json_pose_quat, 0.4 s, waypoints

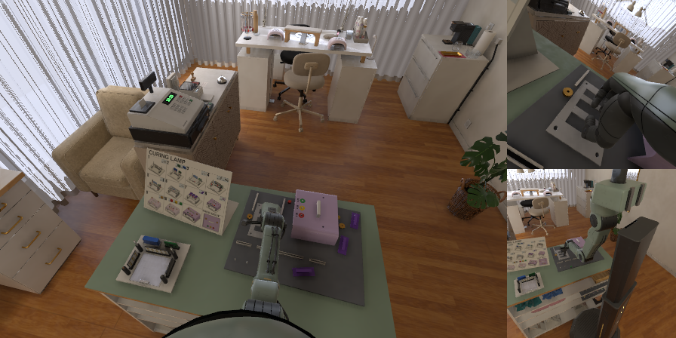R 686 -158 31, 8 8 -99, 94 -34 5, 10, tips 22 36 129, 23 77 130, 8 52 90, -13 48 80. Base. Camera 110 -13 990, 69 -11 -72, -16 -99 0
{"arm": {"position": [0.686, -0.158, 0.031], "rotation": [0.010, -0.816, -0.575, -0.054], "gripper": 0.010, "thumb": [0.022, 0.036, 0.129], "index": [0.023, 0.077, 0.130], "middle": [0.008, 0.052, 0.090], "ring": [-0.013, 0.048, 0.080]}, "base": [0.000, 0.000, 0.000]}

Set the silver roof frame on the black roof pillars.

{"arm": {"position": [0.686, -0.158, 0.005], "rotation": [0.012, -0.816, -0.575, -0.052]}}
